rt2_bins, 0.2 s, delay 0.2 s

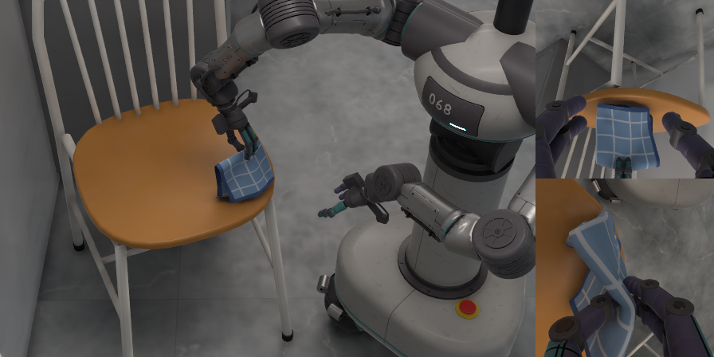R 267 -310 559, -7 42 -90, -12 90 43, 0, tips 0 -6 97, 8 4 98, -8 5 98. L 230 -130 529, 11 -66 -74, 99 14 1, 49, tips 0 30 96, 8 -30 97, -8 -30 97. Camera 1103 512 1730, -51 -46 -73, -69 72 2

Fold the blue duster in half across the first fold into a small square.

0 128 127 129 130 129 128 255 128 128 128 128 128 128 128 128 128 128 128 128 128 128 128 105 128 128 128 128 128 128 128 128 128
